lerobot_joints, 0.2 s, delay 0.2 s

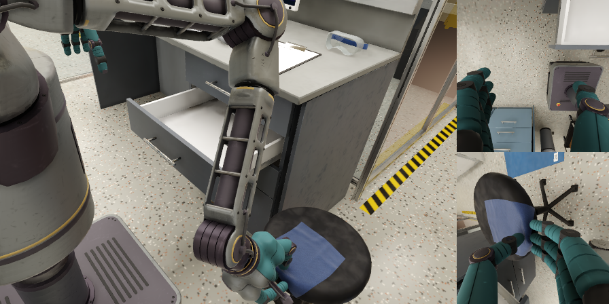R joints 8 94 -53 120 -26 -78 -152, 453 -483 565, 57 -4 -82, -82 7 -57, 13, tips 0 -37 232, 37 5 235, 0 5 235, -37 8 234. L joints 11 23 -27 129 -18 20 70, 419 479 880, 0 0 -100, 0 -100 0, 202, tips 0 120 232, 37 -117 234, 0 -117 234, -37 -117 234. Torso joints 112. Camera 11 -722 1324, 56 57 -60, 74 -67 6
{"right_j1.pos": 7.9, "right_j2.pos": 93.6, "right_j3.pos": -53.4, "right_j4.pos": 120.4, "right_j5.pos": -26.2, "right_j6.pos": -78.0, "right_j7.pos": -151.7, "right_grip.pos": 7, "right_thumb_x.pos": 0.0, "right_thumb_y.pos": -36.8, "right_thumb_z.pos": 231.7, "right_index_x.pos": 36.8, "right_index_y.pos": 5.0, "right_index_z.pos": 234.9, "right_middle_x.pos": 0.0, "right_middle_y.pos": 5.0, "right_middle_z.pos": 234.6, "right_ring_x.pos": -36.8, "right_ring_y.pos": 7.6, "right_ring_z.pos": 234.3, "left_j1.pos": 11.3, "left_j2.pos": 23.1, "left_j3.pos": -27.4, "left_j4.pos": 128.5, "left_j5.pos": -17.5, "left_j6.pos": 19.6, "left_j7.pos": 70.2, "left_grip.pos": 100, "left_thumb_x.pos": 0.0, "left_thumb_y.pos": 119.5, "left_thumb_z.pos": 231.8, "left_index_x.pos": 36.8, "left_index_y.pos": -116.9, "left_index_z.pos": 234.5, "left_middle_x.pos": 0.0, "left_middle_y.pos": -116.9, "left_middle_z.pos": 234.5, "left_ring_x.pos": -36.8, "left_ring_y.pos": -116.9, "left_ring_z.pos": 234.5, "t1.pos": 111.9}

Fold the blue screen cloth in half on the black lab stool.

{"right_j1.pos": 7.3, "right_j2.pos": 93.0, "right_j3.pos": -53.7, "right_j4.pos": 121.0, "right_j5.pos": -27.0, "right_j6.pos": -77.5, "right_j7.pos": -151.3, "right_grip.pos": 0, "right_thumb_x.pos": 0.0, "right_thumb_y.pos": -27.0, "right_thumb_z.pos": 229.4, "right_index_x.pos": 36.9, "right_index_y.pos": 0.4, "right_index_z.pos": 232.8, "right_middle_x.pos": 0.0, "right_middle_y.pos": 0.4, "right_middle_z.pos": 232.6, "right_ring_x.pos": -36.9, "right_ring_y.pos": 3.9, "right_ring_z.pos": 232.6, "left_j1.pos": 11.3, "left_j2.pos": 23.1, "left_j3.pos": -27.4, "left_j4.pos": 128.5, "left_j5.pos": -17.5, "left_j6.pos": 19.6, "left_j7.pos": 70.2, "left_grip.pos": 100, "left_thumb_x.pos": 0.0, "left_thumb_y.pos": 119.6, "left_thumb_z.pos": 231.8, "left_index_x.pos": 36.8, "left_index_y.pos": -116.9, "left_index_z.pos": 234.5, "left_middle_x.pos": 0.0, "left_middle_y.pos": -116.9, "left_middle_z.pos": 234.5, "left_ring_x.pos": -36.8, "left_ring_y.pos": -116.9, "left_ring_z.pos": 234.5, "t1.pos": 111.9}
